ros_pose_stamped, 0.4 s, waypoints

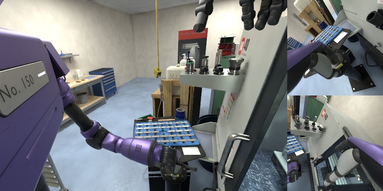R 658 -90 951, 0 0 -100, 100 0 0, 168, tips 26 -19 216, 37 182 218, 7 183 219, -22 184 213, -49 181 180. L 674 172 53, 1 0 -100, -60 -80 0, 37, tips 27 -50 218, 42 -113 220, 11 -113 219, -17 -70 115, -38 -68 104. Camera 289 -382 911, 31 88 -37, 93 -36 -7
right_pose: {position: {x: 0.6579, y: -0.0899, z: 0.9512}, orientation: {x: 0.708, y: 0.707, z: 0.000, w: 0.001}}
right_gripper: {position: 0.1680}
right_thumb: {thumb_x: 0.0262, thumb_y: -0.0185, thumb_z: 0.2162}
right_index: {index_x: 0.0369, index_y: 0.1823, index_z: 0.2183}
right_middle: {middle_x: 0.0069, middle_y: 0.1831, middle_z: 0.2193}
right_ring: {ring_x: -0.0219, ring_y: 0.1838, ring_z: 0.2128}
right_little: {little_x: -0.0491, little_y: 0.1807, little_z: 0.1800}
left_pose: {position: {x: 0.6741, y: 0.1717, z: 0.0526}, orientation: {x: 0.949, y: -0.316, z: 0.004, w: 0.001}}
left_gripper: {position: 0.0367}
left_thumb: {thumb_x: 0.0266, thumb_y: -0.0503, thumb_z: 0.2181}
left_index: {index_x: 0.0416, index_y: -0.1131, index_z: 0.2195}
left_middle: {middle_x: 0.0108, middle_y: -0.1131, middle_z: 0.2194}
left_ring: {ring_x: -0.0172, ring_y: -0.0702, ring_z: 0.1153}
left_little: {little_x: -0.0376, little_y: -0.0685, little_z: 0.1038}

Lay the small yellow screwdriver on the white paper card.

right_pose: {position: {x: 0.6577, y: -0.0899, z: 0.9512}, orientation: {x: 0.708, y: 0.707, z: 0.000, w: 0.001}}
left_pose: {position: {x: 0.6740, y: 0.1722, z: 0.0333}, orientation: {x: 0.949, y: -0.315, z: 0.005, w: 0.000}}
left_index: {index_x: 0.0415, index_y: -0.1130, index_z: 0.2199}
left_middle: {middle_x: 0.0107, middle_y: -0.1133, middle_z: 0.2194}
left_ring: {ring_x: -0.0173, ring_y: -0.0702, ring_z: 0.1160}
left_little: {little_x: -0.0372, little_y: -0.0685, little_z: 0.1039}
